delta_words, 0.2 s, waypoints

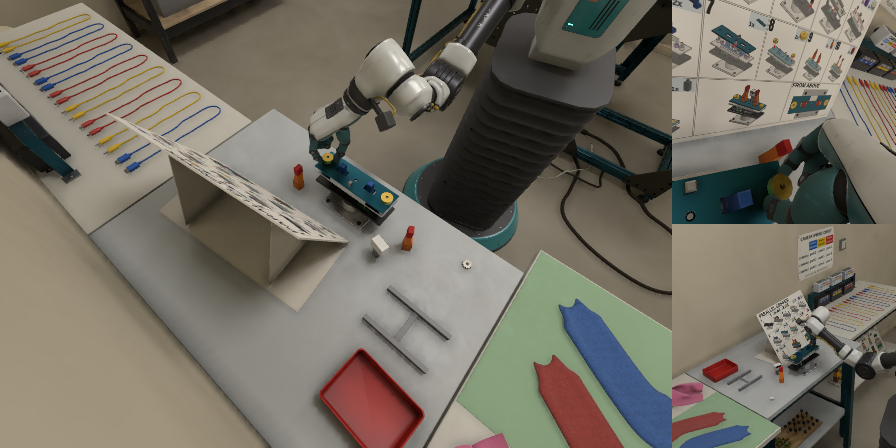R -6 521 471, 1 100 0, -99 1 -12, 9, tips 17 31 124, 15 66 125, 7 44 72, -10 40 64, -21 39 58. Base. Camera 630, 2 87 50, 100 -2 0

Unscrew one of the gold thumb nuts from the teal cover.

R away 1 ccw 32 close 9t499513496i502487497m500500497r500500497l501500498 B500500500
